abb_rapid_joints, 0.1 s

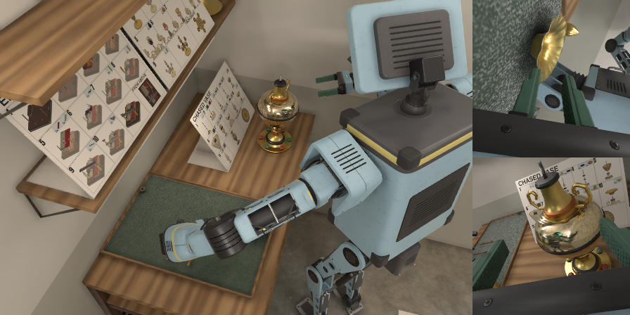R joints 33 36 -24 123 67 -49 -1, 462 -95 324, 53 81 -26, 79 -58 -20, 110. L joints 21 81 -61 67 160 -88 -51, 224 490 87, -1 -93 -38, 0 -38 93, 27. Torso joints 518. Base. Camera -439 818 1274, 58 -34 -74, -51 -86 -1
T_ROB_R: MoveAbsJ [33.2,36.0,-24.0,122.9,67.0,-49.5,-0.8], vmax, fine, tool0;
T_ROB_R: g_MoveTo 109.6;
T_ROB_L: MoveAbsJ [21.3,80.6,-61.4,67.0,160.4,-88.1,-50.5], vmax, fine, tool0;
T_ROB_L: g_MoveTo 26.7;
Set_torso [518.2];
Set_base [0.0,0.0,0.0];

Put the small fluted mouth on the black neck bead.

T_ROB_R: MoveAbsJ [32.9,36.0,-24.1,122.6,67.1,-49.3,-1.1], vmax, fine, tool0;
T_ROB_L: MoveAbsJ [22.1,78.5,-63.7,67.8,160.3,-84.9,-50.7], vmax, fine, tool0;
Set_torso [519.6];
Set_base [0.0,-0.1,0.0];
